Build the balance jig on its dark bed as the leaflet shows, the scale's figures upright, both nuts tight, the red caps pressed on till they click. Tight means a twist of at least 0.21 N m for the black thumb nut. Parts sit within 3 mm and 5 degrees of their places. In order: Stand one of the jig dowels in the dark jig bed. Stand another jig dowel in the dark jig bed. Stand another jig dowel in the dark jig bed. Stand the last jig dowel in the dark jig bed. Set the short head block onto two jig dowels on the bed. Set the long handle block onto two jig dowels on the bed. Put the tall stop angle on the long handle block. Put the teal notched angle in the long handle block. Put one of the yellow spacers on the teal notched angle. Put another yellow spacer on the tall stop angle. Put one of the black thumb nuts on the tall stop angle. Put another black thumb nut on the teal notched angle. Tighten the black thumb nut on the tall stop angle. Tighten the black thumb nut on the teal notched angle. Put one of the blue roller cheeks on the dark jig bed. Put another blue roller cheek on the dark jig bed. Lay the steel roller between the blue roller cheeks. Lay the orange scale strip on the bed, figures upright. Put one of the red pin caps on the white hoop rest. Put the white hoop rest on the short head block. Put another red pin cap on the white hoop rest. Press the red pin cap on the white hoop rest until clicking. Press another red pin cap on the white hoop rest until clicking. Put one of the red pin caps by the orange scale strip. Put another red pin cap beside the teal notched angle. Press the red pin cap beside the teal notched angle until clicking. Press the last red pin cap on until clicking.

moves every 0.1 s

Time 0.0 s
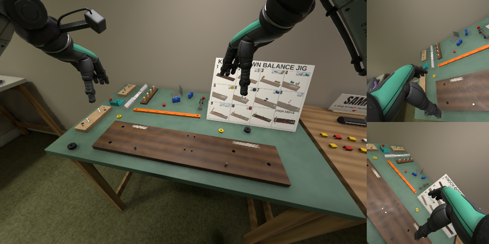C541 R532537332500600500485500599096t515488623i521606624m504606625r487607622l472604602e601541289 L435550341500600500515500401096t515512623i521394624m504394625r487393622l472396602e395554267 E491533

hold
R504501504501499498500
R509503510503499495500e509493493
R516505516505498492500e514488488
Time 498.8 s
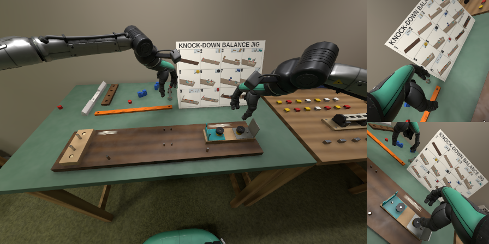C545 R548576333500600501474499597038t515520624i523573626m506573625r490540566l479539559e622538258 L484577369500600500457500410068t515494625i524412626m507412625r490460566l478461559e415522285 E495538

R474500496500495500500t500501500i500499500m500500501 L482507523500483500500t500502500i500498500m500498500e509499503
R476499496500496500500m500499500 L483506521501485500500
R479499497500496500500 L485503519501487500500
R484501497500497500500 L489505513500490501500t501501500m500499500
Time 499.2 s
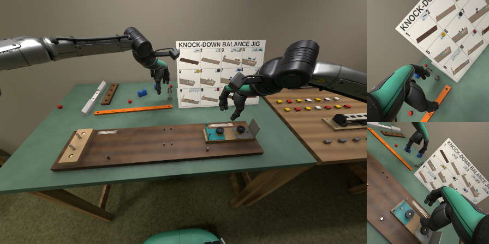C546 R537575332500600501468500595037t515521624i523572625m507573625r490540566l479539559e619537265 L477579378500600500478500402072t514497625i524410626m507410625r490460566l478461559e419522287 E495538

R489500498500498501500 L492503510500492501500
R494500499 L496501505
hold
L500499500501500500500
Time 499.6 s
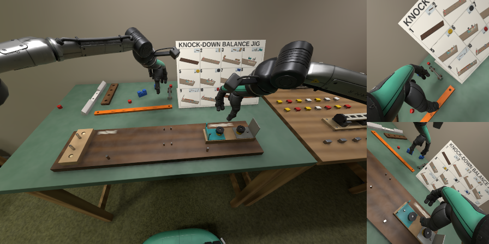C546 R534575331500600501466499594037t515521624i523572625m507573625r490540566l479539559e618537267 L474580380500600500485500401073t515497624i524410626m507409625r490460566l478461559e421522288 E495538

hold
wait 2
Lt500502500i499497500m499505499
Lt500506500i496492500m498526490
Lt500511500i494488499m499540473
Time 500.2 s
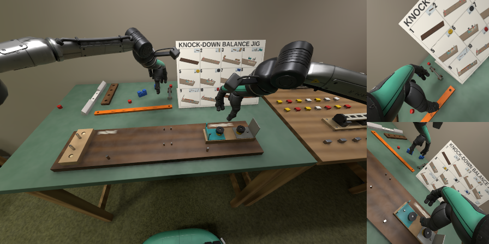C546 R534575331500600501466499594037t515521624i523572625m507573625r490540566l479539559e618537267 L474580381500600500485500401072t515499624i523406626m505417623r490460566l478461559e420522288 E495538

Lt500512499i494488498m500538457
Lt500509498m499522464
Li496496499m500509479
Li497499499m501501491
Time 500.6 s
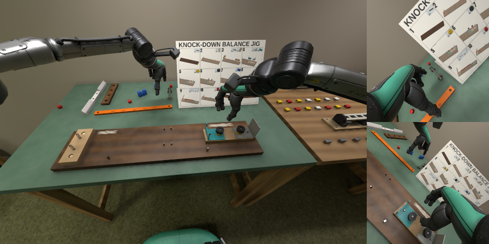C546 R534575331500600501466499594037t515521624i523572625m507573625r490540566l479539559e618537267 L474580381500600500485500401071t515511623i517394624m505456580r490460566l478461559e420522288 E495538

Lt500501500i498500500m501501494
Lm501500496
hold
hold
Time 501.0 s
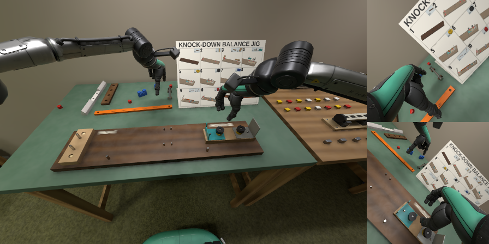C546 R534575331500600501466499594037t515521624i523572625m507573625r490540566l479539559e618537267 L474580381500600500485500401072t515512623i515394624m506456574r490460566l478461559e420522288 E495538

hold
B504502500
B510504500
B517507500
B523509500
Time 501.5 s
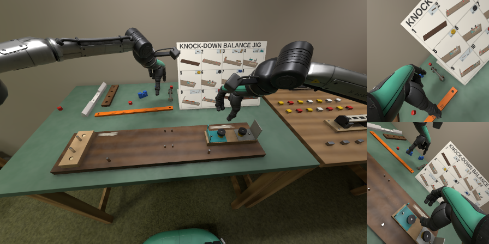C545 R534575332499600501466499594037t515521624i523572625m507573625r490540566l479539559e617538268 L474580381499600501485501401072t515512623i515394624m506456574r490460566l478461559e420523289 E495538

B528511500
R499500501 B532513500
B535515500
B537515500
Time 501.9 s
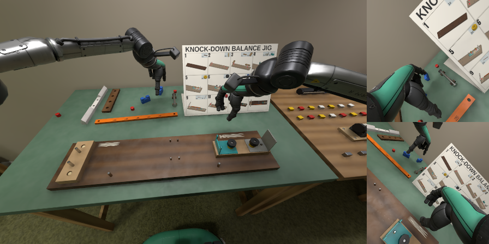C545 R534575331499600501466499594037t515521624i523572625m507573625r490540566l479539559e617537267 L474580381500600501485500401072t515512623i515394624m506456574r490460566l478461559e420522288 E495538

B537514501
B535514501
B531513500
B526511500
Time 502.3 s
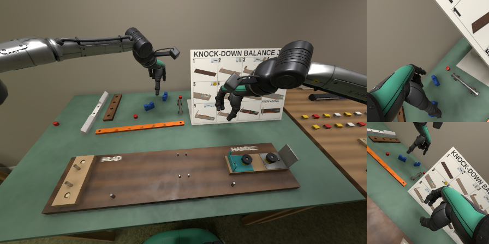C546 R534575331500600500466500594037t515521624i523572625m507573625r490540566l479539559e618537266 L474580380500600500485500401072t515512623i515394624m506456574r490460566l478461559e421522287 E495538

B521508500
B515506500
hold
hold
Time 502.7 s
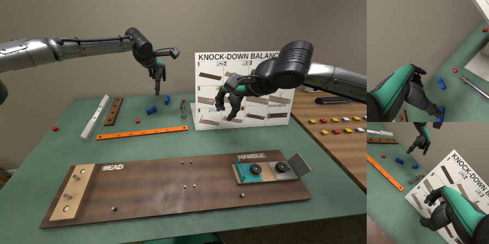C546 R534575331500600500466500594037t515521624i523572625m507573625r490540566l479539559e618537267 L474580380500600500485500401072t515512623i515394624m506456574r490460566l478461559e421522287 E495538

hold
hold
hold
hold
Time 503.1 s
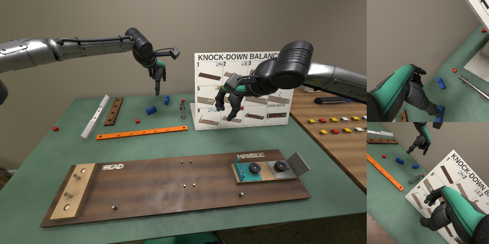C545 R534575331500600501466499594037t515521624i523572625m507573625r490540566l479539559e618537267 L474580381500600501485500401072t515512623i515394624m506456574r490460566l478461559e420522288 E495538

hold
L500499499
hold
hold
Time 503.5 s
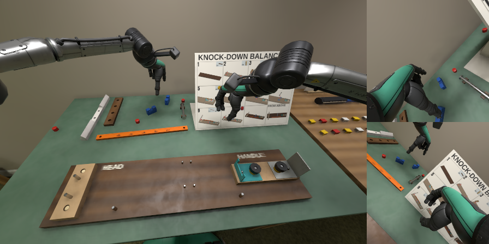C546 R534575331500600501466499594037t515521624i523572625m507573625r490540566l479539559e618537267 L474580381500600500485500401072t515512623i515394624m506456574r490460566l478461559e420522288 E495538

hold
L501503503t500497501i500503501
L503507506t500494502i500506502m500500499
L505511509t500498501i500502501m499500500
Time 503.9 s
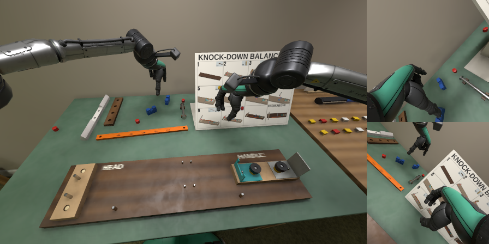C546 R534575331500600501466499594037t515521624i523572625m507573625r490540566l479539559e618537267 L475581381500600500485500401070t515511623i515396624m506456574r490460566l478461559e422524288 E495538

L506513511t500495501i500505501m500500501
L506515512500501500500t500491500i500509500m500500501
L506516512t500488500i500510500
L505520511
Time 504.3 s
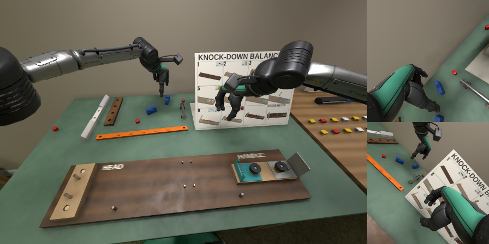C546 R534575331500600501466499594037t515521624i523572625m507573625r490540566l479539559e618537267 L477588387500600500484500401052t515500625i515408626m506456575r490460566l478461559e428529291 E495538

L505524509t500493499i500507499
L503521506i500504500
L502514503t500498500i500501500
Lt500491500i500508500m500500498r500499499l500500499
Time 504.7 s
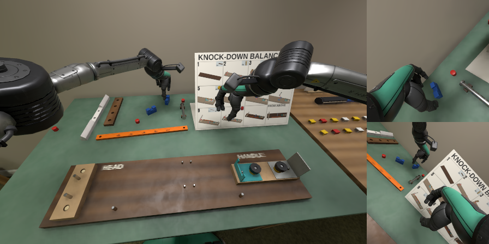C546 R534575331500600501466499594037t515521624i523572625m507573625r490540566l479539559e618537267 L479596390500600500484500401044t515494624i515413625m506456575r490460566l478461559e433535292 E495538

Lt500498500i500502500m500500499r500500501l501500500
L500499500t500495500i500506500r500499500
L500500500t500502500i500497500m500500501r500500501l500500501
Li500498500
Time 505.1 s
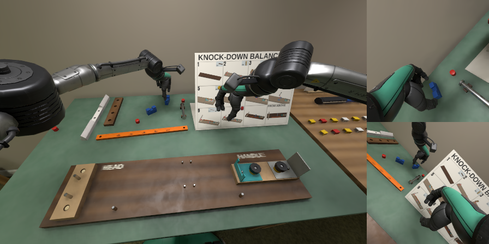C546 R534575331500600501466499594037t515521624i523572625m507573625r490540566l479539559e618537267 L479597390500600500484500401038t515490624i515417626m506456574r490460566l479461560e433535292 E495538

L500502500
L500505500
L500508500
L500510500
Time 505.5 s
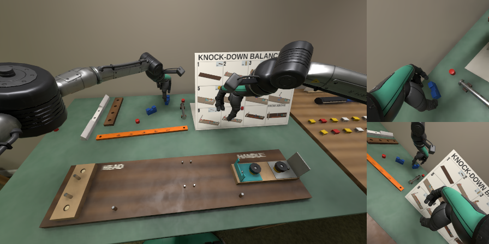C546 R534575331500600501466499594037t515521624i523572625m507573625r490540566l479539559e618537267 L479599390500600500484500401040t515491624i515415625m506456574r490460566l478461560e434536292 E495538

L500512499t500495500i500505500m500500499r500500499l501500499
L500512499t500499500i500501500m500501500r500500499l501500500
L500508500t500496500i500504500m500500499l500500499
L500504500501500499500t500502500i500498500m500500501r500500501l500500501
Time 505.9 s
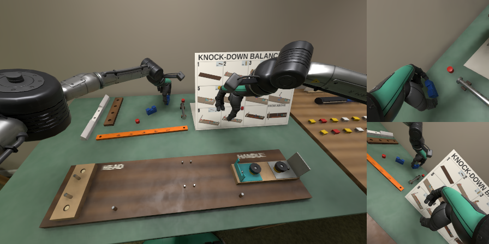C546 R534575331500600501466499594037t515521624i523572625m507573625r490540566l479539559e618537267 L479603390500600500484500401036t515489624i515418626m506457574r490460565l479461559e434539292 E495538

L500502500
L499501500500500500500
Le502497500
Ll500500499
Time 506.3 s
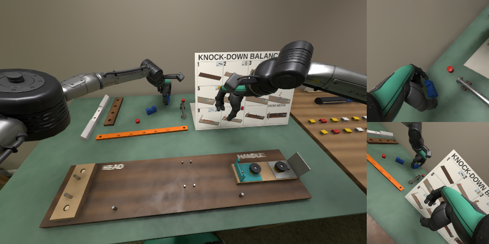C546 R534575331500600501466499594037t515521624i523572625m507573625r490540566l479539559e618537267 L479604390500600501484501401039t515490624i515416626m506456575r490460567l479461560e434539292 E495538

hold
Lt500497500i500503500
Lt500493500i500505500
Lt500495500
Lt500496500i500505500
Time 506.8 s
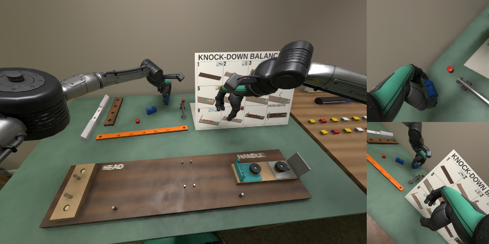C546 R534575331500600501466499594037t515521624i523572625m507573625r490540566l479539559e618537267 L479604390500600501484501401032t515485625i515420626m506456575r490460566l479461559e434538292 E495538

Lt500497500i500505500
Lt500497500i500505500
Lt500501500i500501500
Lt500494499i500507499m500500499r500500499
